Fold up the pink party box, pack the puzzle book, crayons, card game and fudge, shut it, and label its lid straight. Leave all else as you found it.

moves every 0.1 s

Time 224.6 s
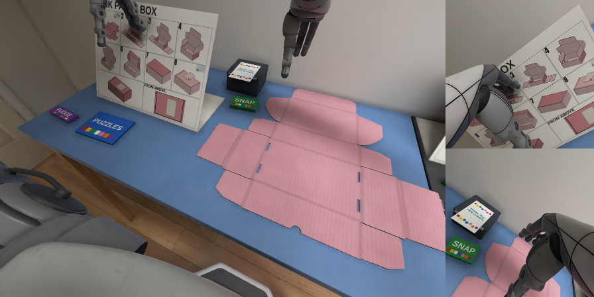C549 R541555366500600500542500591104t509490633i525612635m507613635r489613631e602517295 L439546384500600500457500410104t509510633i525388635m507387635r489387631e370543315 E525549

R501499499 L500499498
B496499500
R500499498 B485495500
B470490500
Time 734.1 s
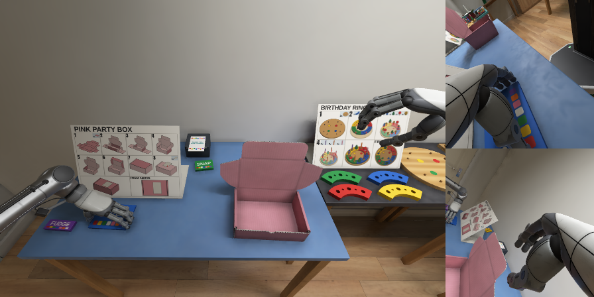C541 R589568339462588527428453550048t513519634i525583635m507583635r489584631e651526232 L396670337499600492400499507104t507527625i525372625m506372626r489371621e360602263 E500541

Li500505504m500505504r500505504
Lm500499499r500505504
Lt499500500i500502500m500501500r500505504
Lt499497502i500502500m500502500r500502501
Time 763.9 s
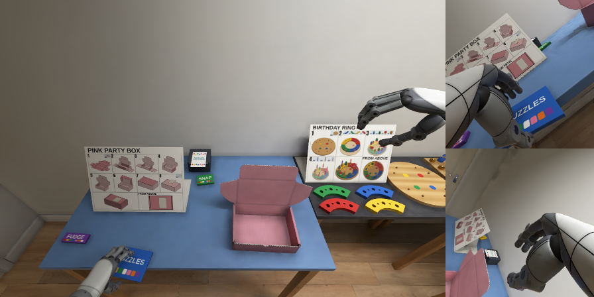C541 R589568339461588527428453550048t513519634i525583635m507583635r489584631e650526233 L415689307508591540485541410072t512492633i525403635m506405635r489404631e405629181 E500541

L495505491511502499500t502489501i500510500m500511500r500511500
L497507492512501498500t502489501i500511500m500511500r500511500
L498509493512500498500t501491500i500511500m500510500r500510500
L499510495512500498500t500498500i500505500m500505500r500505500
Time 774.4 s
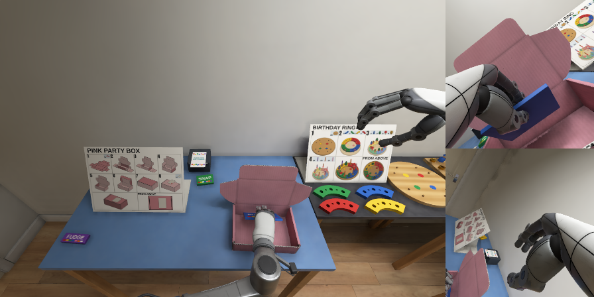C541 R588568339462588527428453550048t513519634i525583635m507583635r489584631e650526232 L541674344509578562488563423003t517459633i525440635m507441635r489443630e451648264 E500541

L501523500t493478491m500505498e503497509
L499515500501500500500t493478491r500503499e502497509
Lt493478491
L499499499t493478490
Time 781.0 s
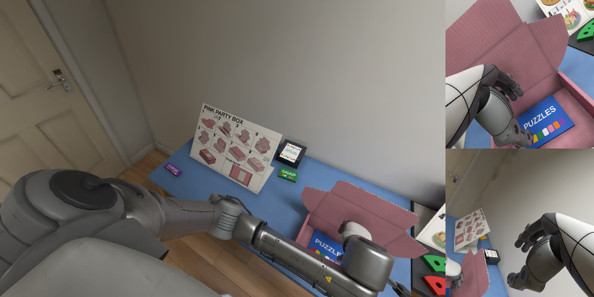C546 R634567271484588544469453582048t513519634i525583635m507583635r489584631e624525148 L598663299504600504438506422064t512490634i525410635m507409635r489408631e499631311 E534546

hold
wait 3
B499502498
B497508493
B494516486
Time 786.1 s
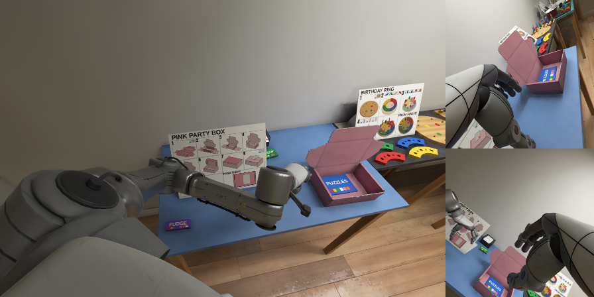C546 R634567270484588545469453582048t513519634i525583635m507583635r489584631e624525147 L560639339520597514432523431087t510501634i525398635m507397635r489397631e451622340 E534546

L467482533503503497500e455476516
L468482533503502497500e456476511
L469482532503502496500e457475508
L469481531503502496500
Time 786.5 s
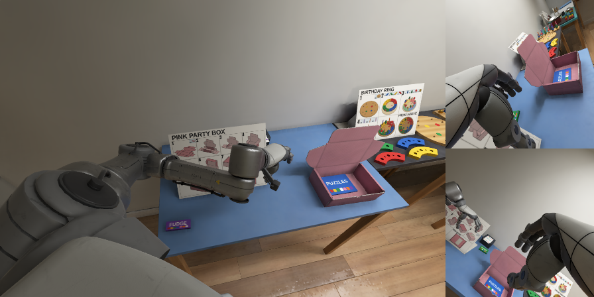C546 R634567270484588545469453582048t513519634i525583635m507583635r489584631e625525147 L547631354525595517430530435087t510501634i525398635m507397635r489397631e432611346 E534546

L469481529502502497500
L469481528502502497500
L469482528503503497500
L469482529503502497500
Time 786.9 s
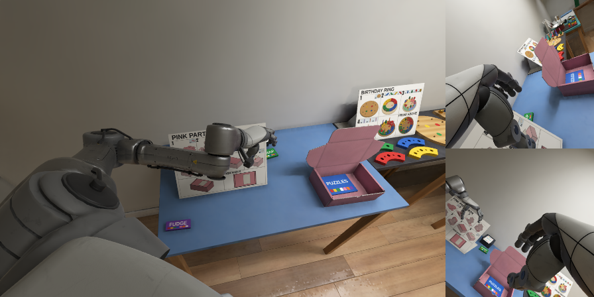C546 R635567270484588545469453582048t513519634i525583635m507583635r489584631e625525147 L535623366530593519429535439087t510501634i525398635m507397635r489397631e413599346 E534546

L469481530502502496500e463465495
L470482529502502496500e467464494
L472484528503502497500
L473485526502502497500
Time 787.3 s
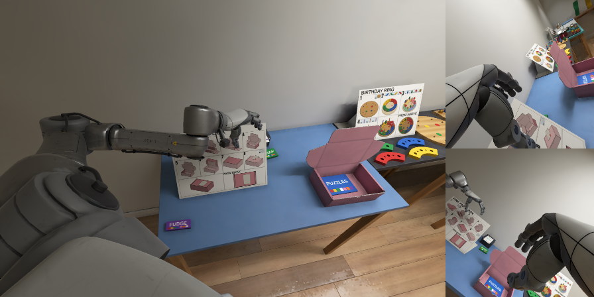C546 R635567270484588544469453582048t513519634i525583635m507583635r489584631e625525147 L523616379535591522429541443087t510501634i525398635m507397635r489397631e399584343 E534546

L474486524502501497500
L476487524502501498500
L477488524502502498500
L478487522502502497500
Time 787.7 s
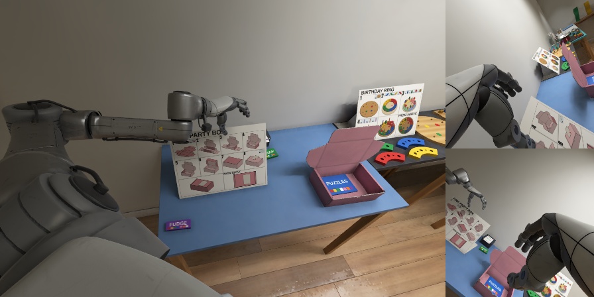C546 R635567270484588544469453582048t513519634i525583635m507583635r489584631e625525147 L513610390539589523429545446087t510501634i525398635m507397635r489397631e390573340 E534546

L480487518502501497500
L487490511
L495496503
hold
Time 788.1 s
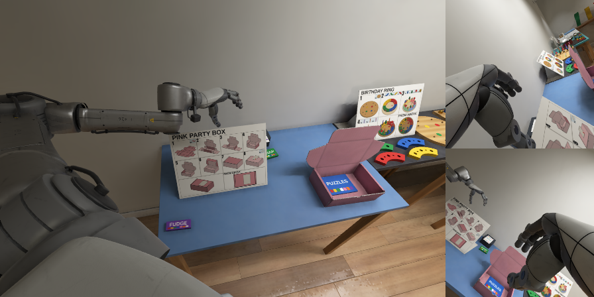C546 R635567270484588544469453582048t513519634i525583635m507583635r489584631e625525147 L507606396541588524430548447087t510501634i525398635m507397635r489397631e387568338 E534546

hold
hold
hold
L499498500
L501494504501500498500e502498503
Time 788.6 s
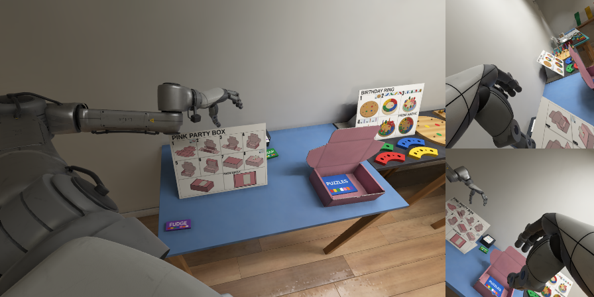C546 R635567270484588544469453582048t513519634i525583635m507583635r489584631e625525147 L507606396541588524430548447087t510501634i525398635m507397635r489397631e387568338 E534546

L503487512503500495500e503498504
L505478520505501492500e505499505
L506472524506503489500e507500507
L506471526506505489500e509501509
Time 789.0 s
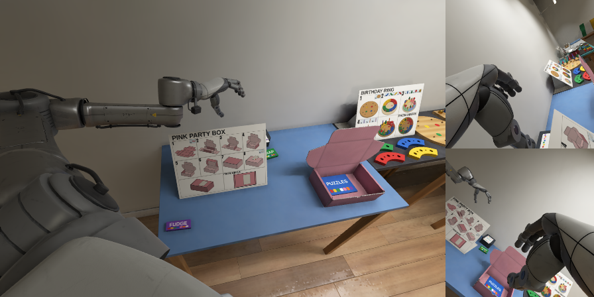C546 R635567270484588544469453582048t513519634i525583635m507583635r489584631e625525147 L510597404551581528435558452087t510501634i525398635m507397635r489397631e389567340 E534546

L504474525505507492500e511501510
L501480522503509496500e512499511
L495493520499510501500e513499512
L487507521494508508500e514498512
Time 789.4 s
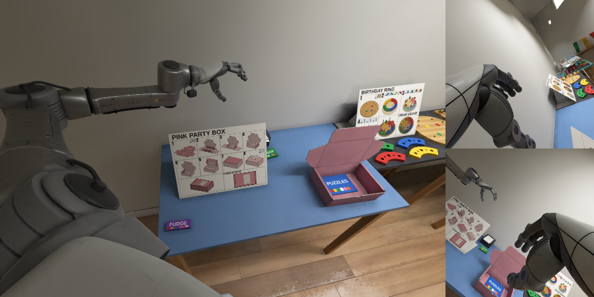C546 R635567270484588544469453582048t513519634i525583635m507583635r489584631e625525147 L511589414559577524433564463087t510501634i525398635m507397635r489397631e393565344 E534546

L478517523491505513500e514497512
L468527525487500518500e514495512
L459530526485495521500e514494512
L453528526484490522500e513493510
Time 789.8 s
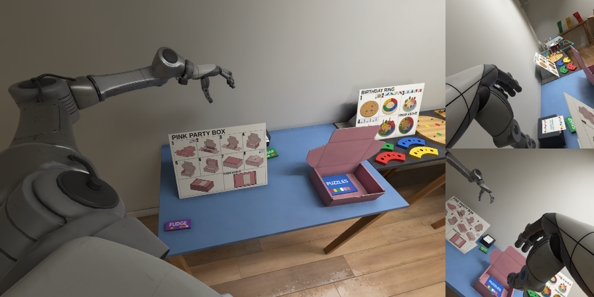C546 R635567270484588544469453582048t513519634i525583635m507583635r489584631e625525147 L498601425538592508420538454087t510501634i525398635m507397635r489397631e399564348 E534546

L452526523485487521500e512493509
L455520518487486518500e510493508
L463513513490487514500e508494507
L474507508494490510500e506496505
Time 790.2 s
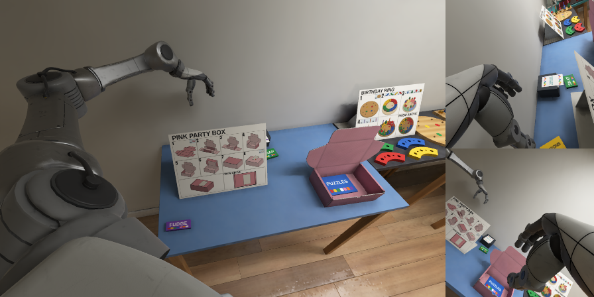C546 R634567270484588544469453582048t513519634i525583635m507583635r489584631e625525147 L478611433513599493425506434087t510501634i525398635m507397635r489397631e402561351 E534546

L487502503497495505500
hold
hold
hold
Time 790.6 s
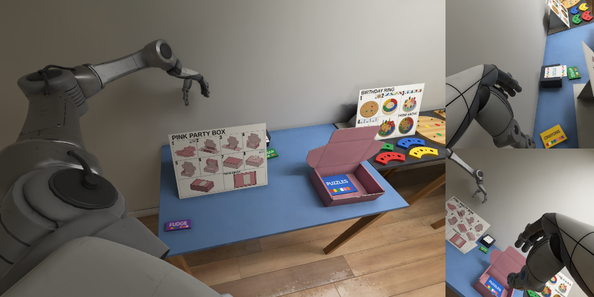C546 R635567270484588544469453582048t513519634i525583635m507583635r489584631e625525147 L474612434509599491428500431087t510501634i525398635m507397635r489397631e403561352 E534546

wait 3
L500499498
hold
hold
L504505504
L507510509
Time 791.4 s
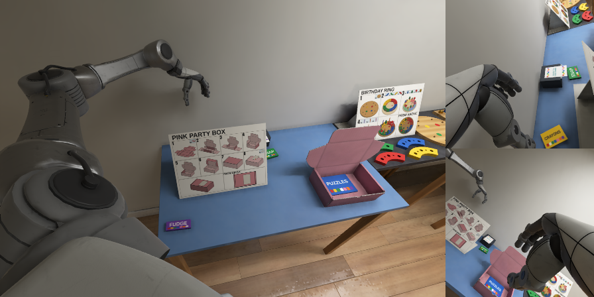C546 R635567270484588544469453582048t513519634i525583635m507583635r489584631e625525147 L475613435509599491428501431087t510501634i525398635m507397635r489397631e404562352 E534546

L508512512
L506511511500501500500
L503507506
hold
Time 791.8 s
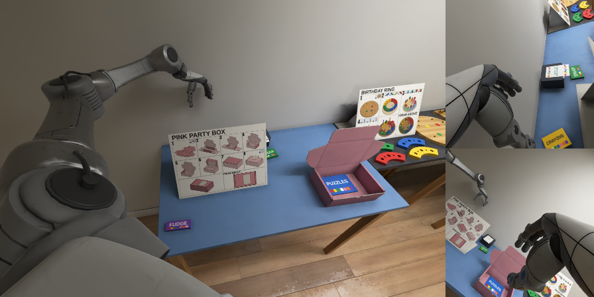C546 R634567270484588544469453583048t513519634i525583635m507583635r489584631e625525147 L478618439509599490427500432087t510501634i525398635m507397635r489397631e410566355 E534546

hold
hold
hold
R500502499 L500502499
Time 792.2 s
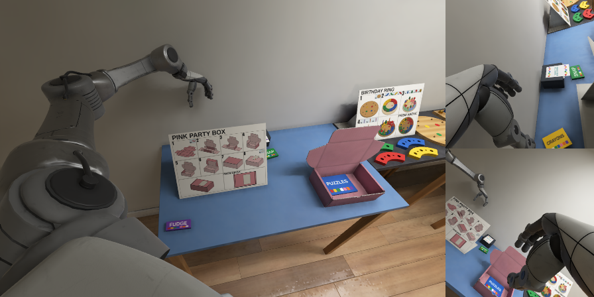C546 R634567270484588544469453582048t513519634i525583635m507583635r489584631e625525147 L478618440509599491427500431087t510501634i525398635m507397635r489397631e410566355 E534546

R500507499e502507502 L500507499e503508502
R500512499e502513502 L500511499e503513501
R500515499e502516502 L500515499e503517501
R499519499e502516503 L500518499e503519501
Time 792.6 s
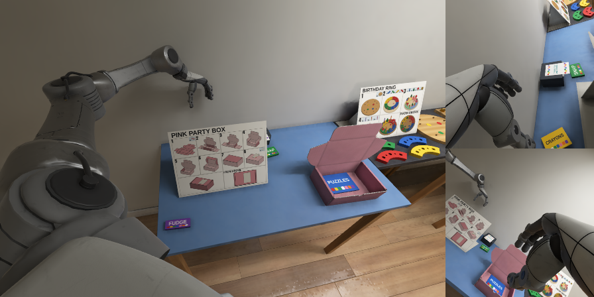C546 R635568270484588544469453583048t513519634i525583635m507583635r489584631e625525147 L478619440509599491427500431087t510501634i525398635m507397635r489397631e410566355 E534546

R499521499e501517503 L499521498e502521501
R499521499e501520502 L499521499e502522501
R499521498e502523502 L499521499e503523501
R500518498e502520502 L500518499e503520501
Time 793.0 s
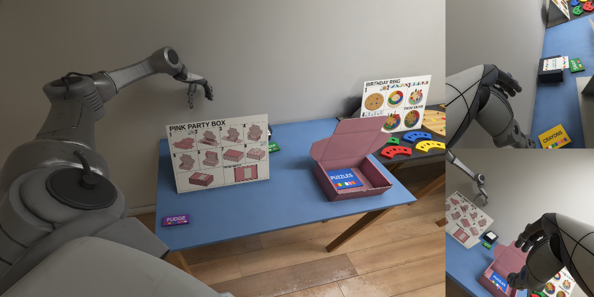C546 R634569270484588544469453583048t513519634i525583635m507583635r489584631e625525147 L478620440509599491427500431087t510501634i525398635m507397635r489397631e410567355 E534546

R500516499e501516502 L500516498e502518501
R500518499e501518503 L499517499e502520501
R499522499e502522502 L499521499e503523501
R499519499e502521502 L500518499e503521501
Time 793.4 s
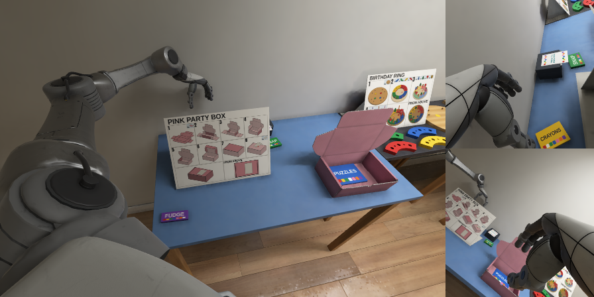C546 R635569270484588544469453583048t513519634i525583635m507583635r489584631e625525147 L478620440509599491427500431087t510501634i525398635m507397635r489397631e410567355 E534546

R500517499e501518502 L500516499e503519501
R500519498e501519502 L500518499e502520501
R499521498e501522502 L500521498e502523501
R499521499e502523502 L500521499e502524501
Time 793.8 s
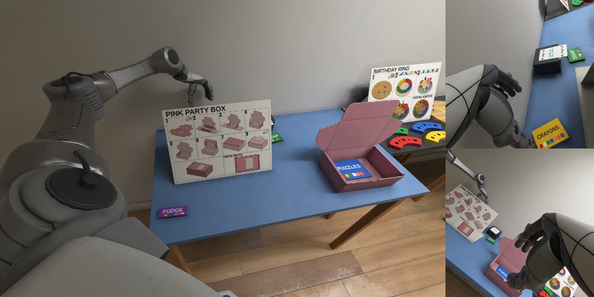C546 R635569270484588544469453582048t513519634i525583635m507583635r489584631e625525147 L478620440509599491427500431087t510501634i525398635m507397635r489397631e410566355 E534546

R500521499e502522502 L499521499e503523501
R500519499e502519502 L499519499e502521501
R499517499e501518502 L499517499e502519501
R499520498e501520502 L500519499e502521501
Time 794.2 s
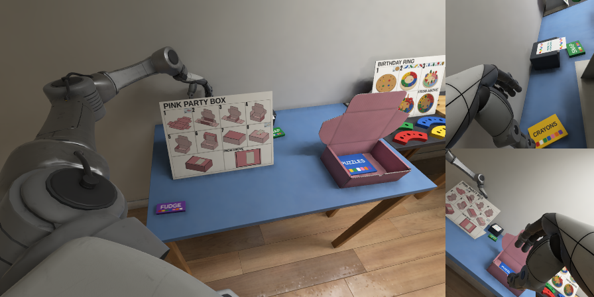C546 R635568270484588544469453582048t513519634i525583635m507583635r489584631e625525147 L478620440509599491427500431087t510501634i525398635m507397635r489397631e410567355 E534546

R500522498e502522502 L500521499e503523501
R500519499e502520502 L500518499e502521501
R500518499e502519502 L500518499e502520501
R499518499e501519502 L499517499e502520501
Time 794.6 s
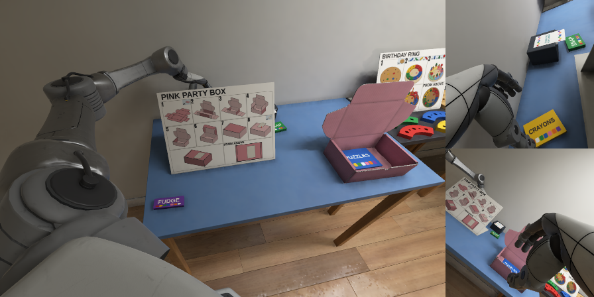C546 R635569270484588544469453583048t513519634i525583635m507583635r489584631e625525147 L478620440509599491427500431087t510501634i525398635m507397635r489397631e410567355 E534546

R499519499e501520502 L499519499e502521501
R499520499e501521502 L500519499e502522501
R500516499e501522501 L500516499e502521501
R500512499e501518501 L500511499e502516501
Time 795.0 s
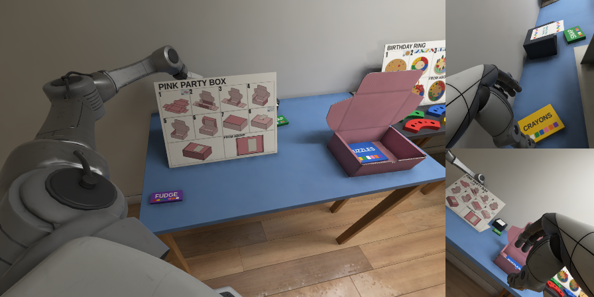C546 R635568270484588544469453583048t513519634i525583635m507583635r489584631e625525147 L478619440509599491427500431087t510501634i525398635m507397635r489397631e410566355 E534546

R500507499e501510502 L500506498e502510501
hold
hold
L499501499t500499500i500502500r500501500
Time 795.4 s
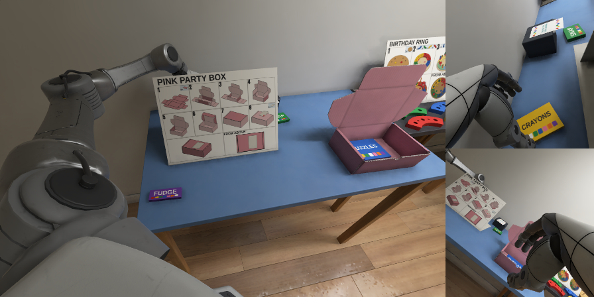C546 R635566270484588544469453582048t513519634i525583635m507583635r489584631e625524147 L478617440509599491427500431087t510501634i525398635m507397635r489397631e410565355 E534546

L500507497t501496500i500505500m500504500r500505500
L502513494t501495500i500507500m500505500r500506500
L503516493500499501500t501495500m500505500r500506500
L502517493t500499500i500502500m499500500
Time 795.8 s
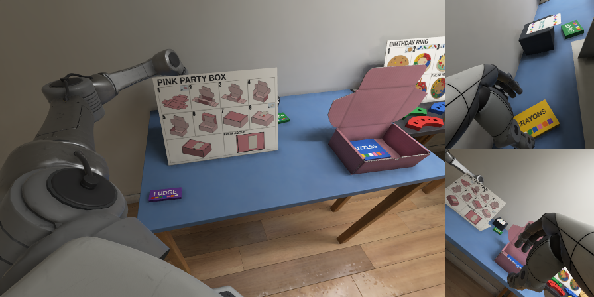C546 R635567270484588544469453582048t513519634i525583635m507583635r489584631e625524147 L479623438509599491428500431077t511496634i525404635m507402635r489403631e409567355 E534546

L501517494t500492501i500505501m500502500
L501516495t500498500i500501500
L500514497t500497500i500501500m500501500
L499511499t500501500i500498500m500502500
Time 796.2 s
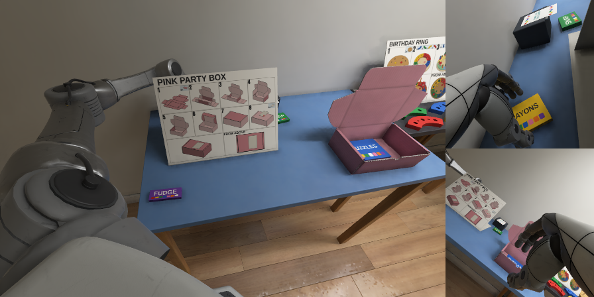C546 R635567270484588544469453582048t513519634i525583635m507583635r489584631e625524147 L479630436508599491428499431071t512492634i525406635m507403635r489404631e409570354 E534546

L499506499t500501500
hold
L500499499501500500500
hold
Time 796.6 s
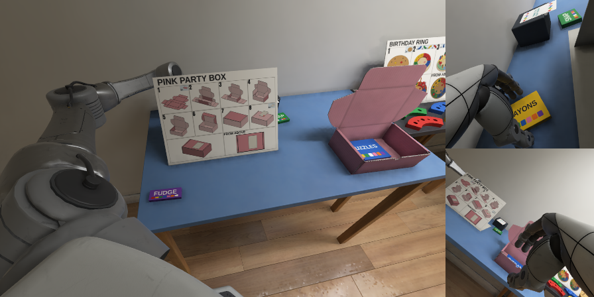C546 R635567270484588544469453582048t513519634i525583635m507583635r489584631e625524147 L479632436508599491428500431072t511493634i525405636m507405635r489404631e409571354 E534546

hold
hold
L499500499
L500501499
L500501499
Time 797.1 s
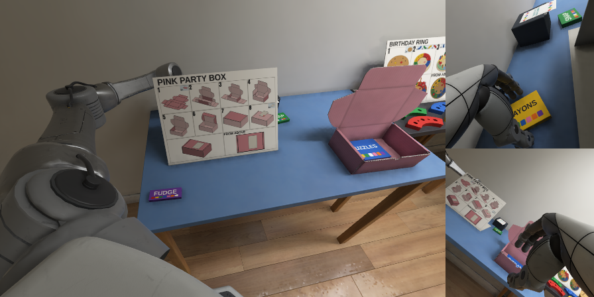C546 R635567270484588544469453582048t513519634i525583635m507583635r489584631e625524147 L479632436508599491428500431072t511493634i525405636m507405635r489404631e409572354 E534546

L500501500
L500501499
L500501499
hold
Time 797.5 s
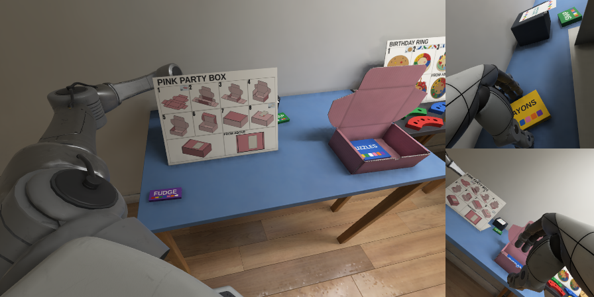C546 R635567270484588544469453582048t513519634i525583635m507583635r489584631e625524147 L479633436508599491428500431072t511493634i525405636m507405635r489404631e409572354 E534546

L500501499
L500501499
L499501499
L499502499
L500499499
hold
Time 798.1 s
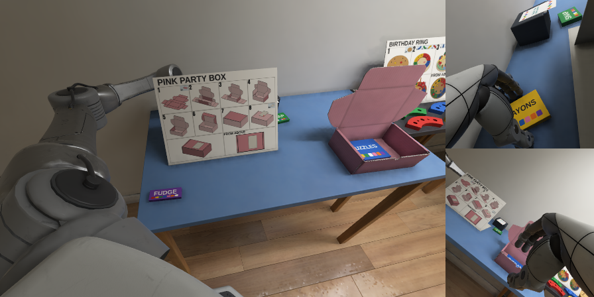C546 R635567270484588544469453582048t513519634i525583635m507583635r489584631e625524148 L479633437508599492428500431072t511493634i525405636m507405635r489404631e409572354 E534546

hold
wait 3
L499498499
hold
L500498499
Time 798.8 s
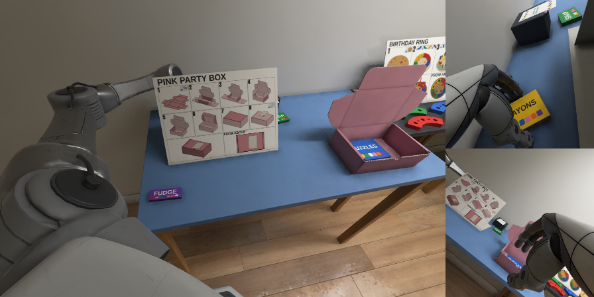C546 R635567270484588544469453582048t513519634i525583635m507583635r489584631e625524147 L479633436508599491428500431072t511493634i525405636m507405635r489404631e409572354 E534546

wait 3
Lt500497500i500503500m500504500r500504500
L500500500t501496500i500504500m500505500r500505500
Lt501496500i500504500m500505500r500505500
Lt501496500i500505500m500505500r500505500
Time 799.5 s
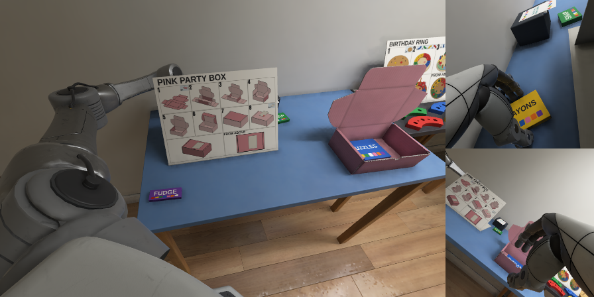C546 R635567270484588544469453582048t513519634i525583635m507583635r489584631e625524147 L479633437508599491428500431064t512490634i525409636m507410635r489409631e410572354 E534546

Lt501496500i500505500m500505500r500505500
Lt501496500i500505500m500505500r500505500
Lt501496500i500505500m500505500r500505500
Lt500501500i500505500m500501500r500505500
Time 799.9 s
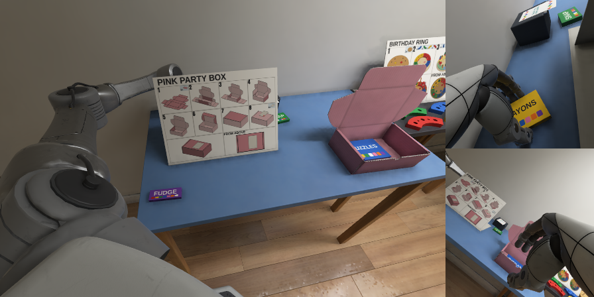C546 R635567270484588544469453582048t513519634i525583635m507583635r489584631e625524147 L479633437508599491428500431056t512487634i525415636m507415635r489415631e410572354 E534546

Lt500499500i500501500r500505500
Lt501491499i500502499m500501499r500500501
Lt501483498i500505499m500504499r500501500
Lt501481498i499509499m500505499r500503499
Lt501483498i499510499
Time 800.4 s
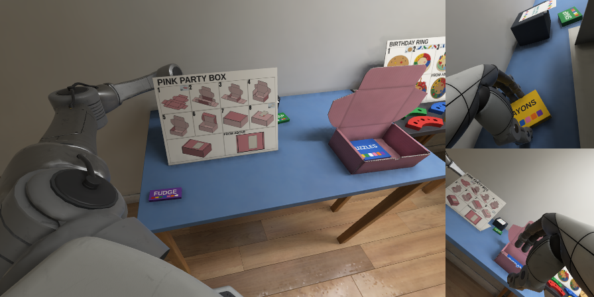C546 R635567270484588544469453582048t513519634i525583635m507583635r489584631e625524147 L479633437508599491428500431054t513485634i525416635m507415635r489416632e410572354 E534546

Lt501482498i499511499m500507499
L500498499t501482498
L500496499t501482498m500506499
L500494499t501481498
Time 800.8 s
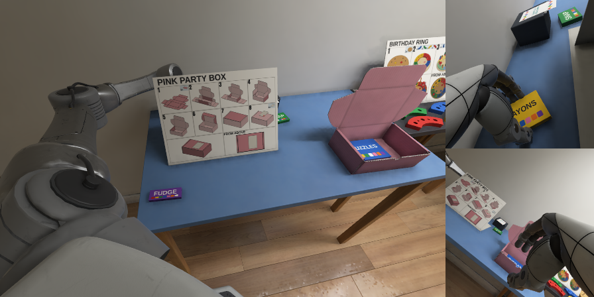C546 R635567270484588544469453582048t513519634i525583635m507583635r489584631e625524147 L479633437508599491428500431053t513486634i524417635m507416635r489416631e410572354 E534546

L500492499t501481497
L500490500t501481497
L498485501t501481497
L497481502t501481497
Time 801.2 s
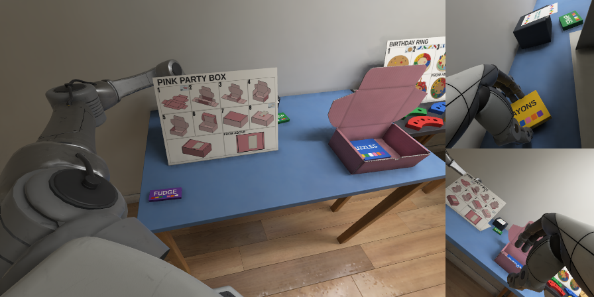C546 R635567270484588544469453582048t513519634i525583635m507583635r489584631e625524147 L479629437508599491428500431053t513486634i524417635m507416635r489416631e409570354 E534546

L497478503t501481497
L498476504t500482498
L498478504t500482498
L497483504t500481498
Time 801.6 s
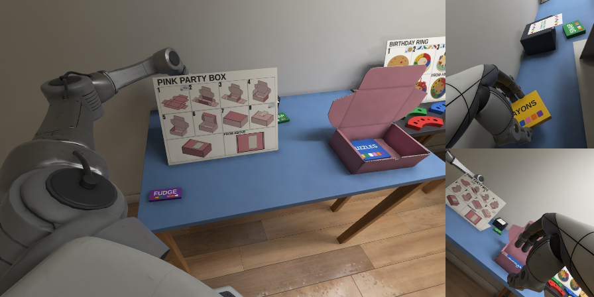C546 R635567270484588544469453582048t513519634i525583635m507583635r489584631e625524147 L478620439508599491428500431053t513486634i524417635m507416635r489416631e409566355 E534546

L498489502t500481497
Lt500481497
Lt500481497
Lt500481497
Lt500481497
R500497499 L500496499t500481497
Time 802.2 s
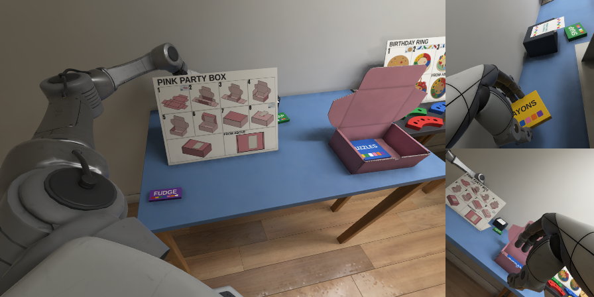C546 R635567270484588544469453582048t513519634i525583635m507583635r489584631e625524147 L478617440508599491428500431053t513486634i524417635m507416635r489416631e410565355 E534546

R500492499e502493502 L500492499t500481497e502495501
R499487499e502487502 L499487499t500481497e502489501
R499483498e501482502 L499483498t500481498e502484501
R499480498e501481502 L500479498t500481498e502482501
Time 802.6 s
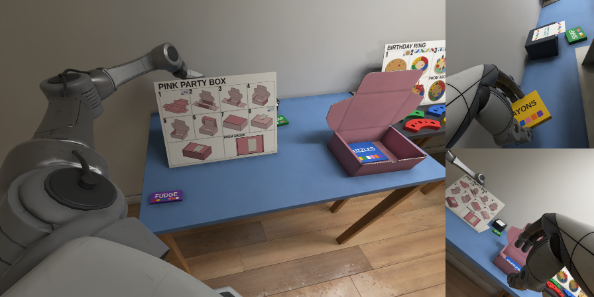C546 R635566270484588544469453582048t513519634i525583635m507583635r489584631e625524147 L478617440508599491428500431053t513486634i524417636m507416635r489416631e410565355 E534546

R500476499e501480502 L500474499t500481497e502479501
R500476499e502481502 L500475499t500481497e502480501
R500478499e502480502 L500477499t500481497e502480501
R500478499e502479502 L499478499t500481497e502480501
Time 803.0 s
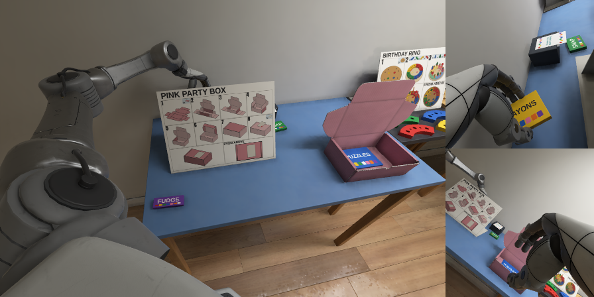C546 R635565270484588544469453582048t513519634i525583635m507583635r489584631e625524147 L478615440508599491428500431053t513486634i524417635m507416635r489416631e409564355 E534546

R499479499e502478502 L499478499t500481497e502480501
R499476499e501477502 L500476499t500481497e502479501
R500478498e501479502 L500478499t499481497e502480501
R500481498e502481502 L499480499t499481497e502482501
